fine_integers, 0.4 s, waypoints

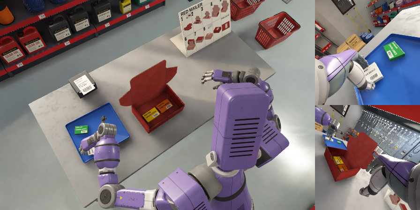R 401 -303 211, 28 20 -94, 76 56 34, 58, tips 15 11 125, 21 83 125, 4 83 125, -13 84 122. L 523 374 20, 1 3 -100, -26 -96 -3, 52, tips 15 -13 124, 21 -80 125, 4 -80 125, -12 -79 122. Base. Camera 89 331 1235, 32 -29 -90, -58 -81 6
40105,-30258,21111,13307,26283,4657,5758,1482,1053,12458,2131,8298,12543,380,8325,12547,-1274,8381,12155,52319,37351,1989,-30796,4144,-71,5206,1538,-1251,12412,2084,-7952,12530,394,-7961,12527,-1240,-7950,12181,0,0,0

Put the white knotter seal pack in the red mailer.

40103,-30256,21109,13306,26282,4655,5761,1514,1069,12432,2049,8349,12544,323,8400,12573,-1271,8385,12150,52240,36852,5792,-30759,4841,-8,3755,1559,-3467,12025,2111,-6641,12349,466,-7163,12317,-1283,-7691,12114,-17,-21,0
